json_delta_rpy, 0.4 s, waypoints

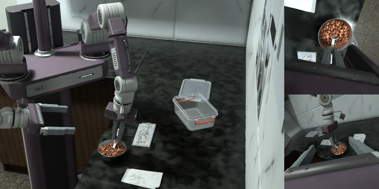R 386 -100 211, 17 95 -27, 96 -22 -15, 110. L 402 90 73, -20 -5 -98, -72 -67 18, 9. Camera 1590 -568 1036, -73 47 -49, 54 84 1

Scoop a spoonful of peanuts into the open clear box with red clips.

{"right": {"position": {"x": -0.2, "y": 0.0, "z": 0.1}, "rotation": {"roll": -0.1, "pitch": -0.1, "yaw": 0.0}}, "left": {"position": {"x": 3.0, "y": 6.2, "z": 5.3}, "rotation": {"roll": -9.8, "pitch": -8.1, "yaw": -6.0}, "grip": 0.06}}
